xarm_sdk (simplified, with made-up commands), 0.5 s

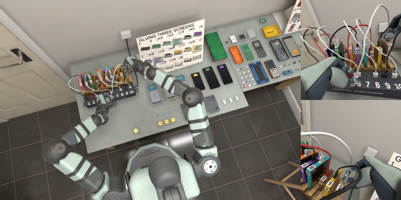R 690 15 178, 5 47 -88, 100 0 5, 1, tips 14 29 104, 16 48 105, 6 38 53, -8 36 47. L 557 148 127, 31 -54 -79, -87 -50 0, 4, tips 11 -27 105, 13 -51 105, 6 -38 52, -8 -36 47. Base. Camera 183 36 1253, 25 -10 -96, -28 -96 2
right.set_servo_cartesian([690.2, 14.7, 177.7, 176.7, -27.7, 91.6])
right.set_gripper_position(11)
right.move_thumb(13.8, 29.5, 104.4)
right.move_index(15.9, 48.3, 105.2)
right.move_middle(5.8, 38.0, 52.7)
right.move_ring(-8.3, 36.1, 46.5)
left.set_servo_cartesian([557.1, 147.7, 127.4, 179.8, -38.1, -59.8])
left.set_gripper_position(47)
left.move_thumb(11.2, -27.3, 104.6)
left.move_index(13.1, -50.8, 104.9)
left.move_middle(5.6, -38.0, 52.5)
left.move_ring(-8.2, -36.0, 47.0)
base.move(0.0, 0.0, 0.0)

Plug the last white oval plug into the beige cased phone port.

right.set_servo_cartesian([689.2, 13.9, 175.5, 176.8, -27.5, 91.5])
right.set_gripper_position(50)
right.move_thumb(13.7, 26.1, 104.6)
right.move_index(14.4, 50.9, 104.9)
right.move_middle(5.8, 38.0, 52.6)
left.set_servo_cartesian([557.2, 147.7, 127.5, 179.8, -38.2, -59.8])
left.set_gripper_position(0)
left.move_thumb(13.4, -37.6, 101.4)
left.move_index(14.3, -41.7, 101.9)
left.move_middle(5.5, -38.0, 52.4)
